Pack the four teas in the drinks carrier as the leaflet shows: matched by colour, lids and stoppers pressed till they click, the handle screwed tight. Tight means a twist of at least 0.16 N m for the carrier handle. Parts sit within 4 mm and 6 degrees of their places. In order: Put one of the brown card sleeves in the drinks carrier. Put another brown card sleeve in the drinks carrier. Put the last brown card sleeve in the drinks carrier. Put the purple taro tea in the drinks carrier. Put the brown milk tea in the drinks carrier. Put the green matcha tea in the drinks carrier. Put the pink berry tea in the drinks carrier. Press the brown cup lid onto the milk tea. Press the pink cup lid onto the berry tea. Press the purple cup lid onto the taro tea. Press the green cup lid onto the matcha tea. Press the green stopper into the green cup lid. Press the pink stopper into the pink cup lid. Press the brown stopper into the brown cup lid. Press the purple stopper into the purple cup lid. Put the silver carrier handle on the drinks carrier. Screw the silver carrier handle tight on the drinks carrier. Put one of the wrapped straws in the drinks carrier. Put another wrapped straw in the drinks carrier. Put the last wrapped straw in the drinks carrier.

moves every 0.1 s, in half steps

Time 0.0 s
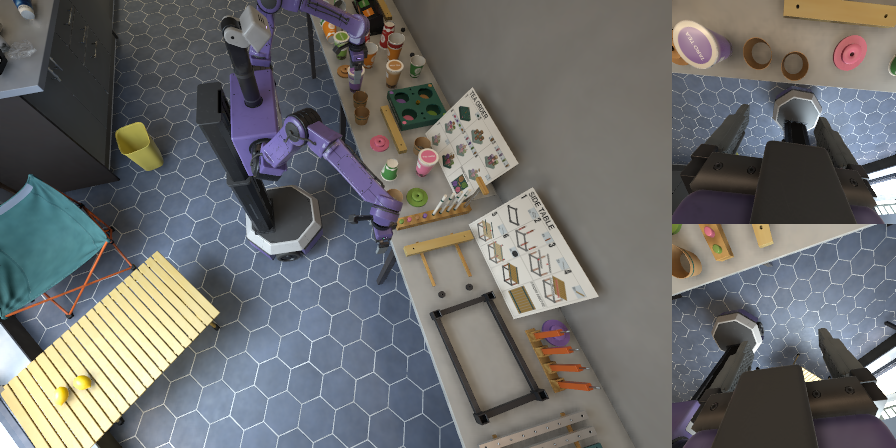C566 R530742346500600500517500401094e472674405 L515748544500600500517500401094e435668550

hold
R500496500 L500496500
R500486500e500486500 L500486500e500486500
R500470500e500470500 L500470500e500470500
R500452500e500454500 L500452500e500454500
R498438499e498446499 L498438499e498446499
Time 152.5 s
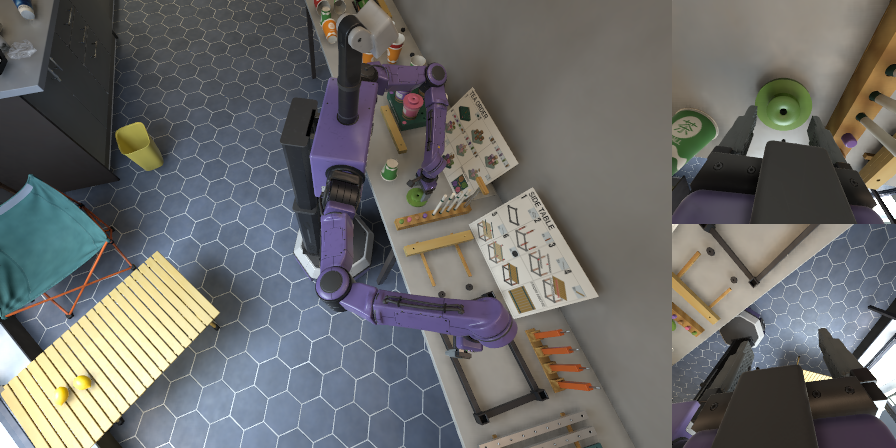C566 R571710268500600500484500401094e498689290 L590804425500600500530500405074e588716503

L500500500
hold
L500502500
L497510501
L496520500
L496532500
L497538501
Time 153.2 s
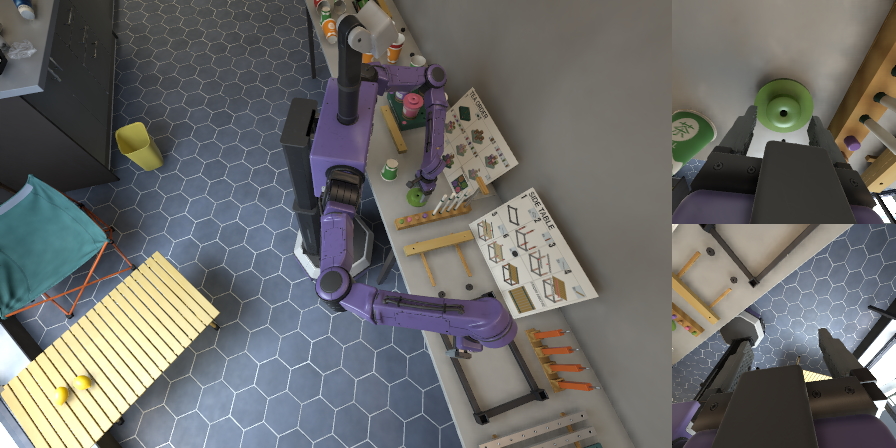C566 R571710268500600500484500401094e498689290 L589806425500600500530500405074e588717502

L497540501
L497536501e495524497
L500526500
L500514500
hold
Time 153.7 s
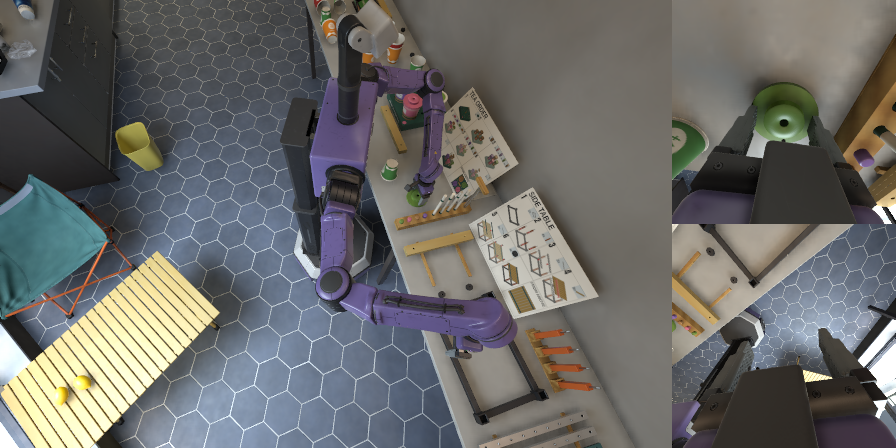C566 R571710268500600500484500401094e498689290 L589813425500600500530500405074e587721501

L500500500500500500470
L500500500
hold
hold
L500498500
L500484500
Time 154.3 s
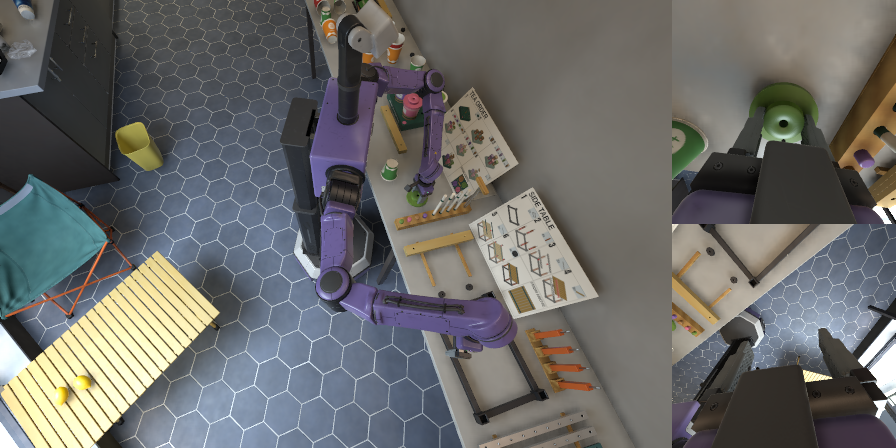C566 R571710268500600500484500401094e498689290 L589813425500600500530500405053e587721501

L500468500
L500454500
L499450502
L500460500
Le499492509
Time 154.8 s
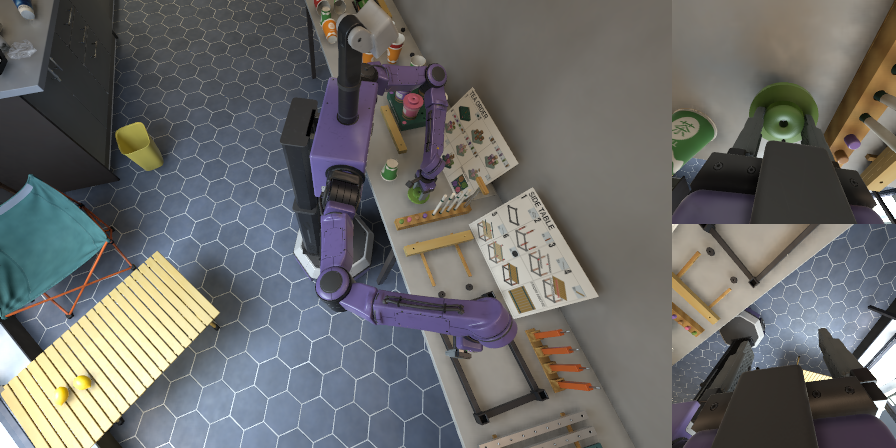C566 R571710268500600500484500401094e498688290 L589805425500600500530500405053e588716502

hold
hold
hold
hold
L503490518
L509480540
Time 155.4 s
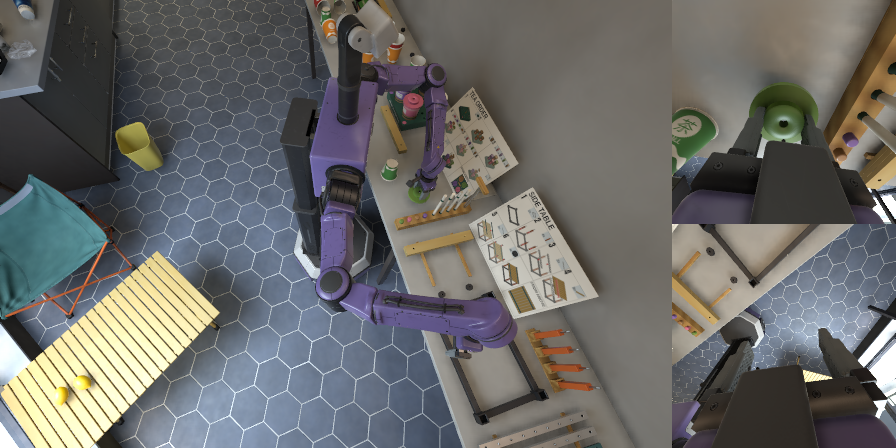C566 R571710268500600500484500401094e498688290 L589804426500600500530500405053e587716503

L517464570500504500500
L523450596e466464596
L528440615500506500500e450458614
L529436625500506500500e436460620
L531432631502506501500e425464614
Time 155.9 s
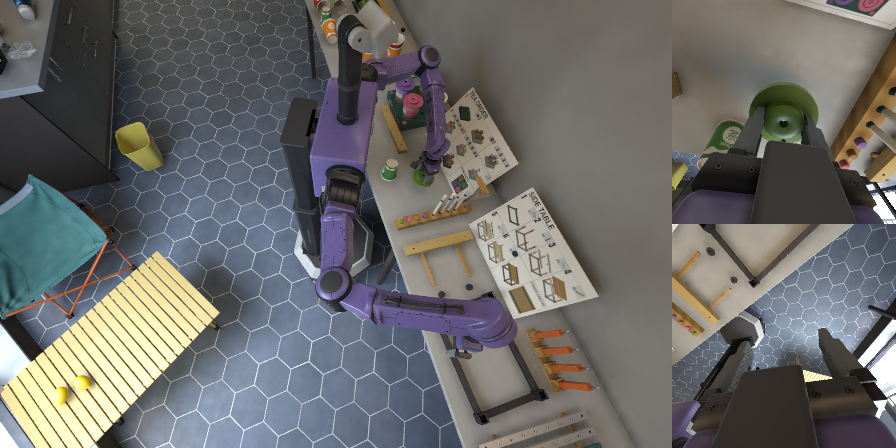C566 R571710268500600500484500401094e498689290 L594794444500600499527499404053e580709522

L531432631502506501500
L531432631502508501500
L531432631502508501500
L531432631502508501500
L530432633502506501500
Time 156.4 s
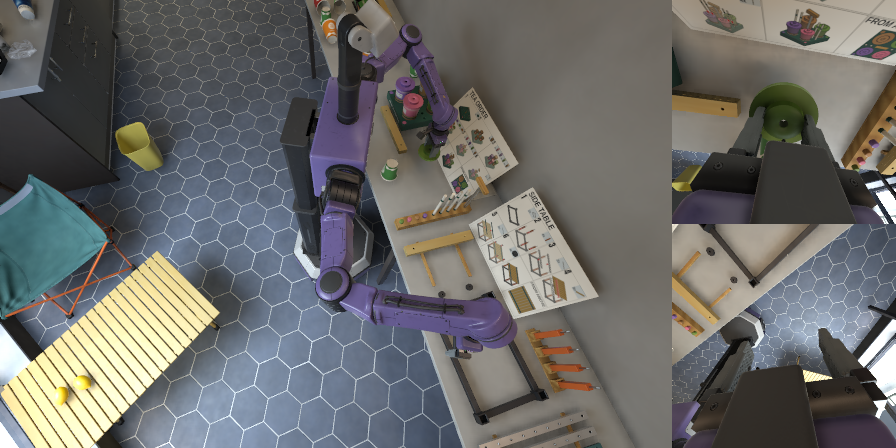C566 R571710268500600500484500401094e498688290 L600781469500600499523499403053e563703541

L533432632502506501500
L533432632502506501500
L533432632502508501500
L530432633
L532432634500506500500
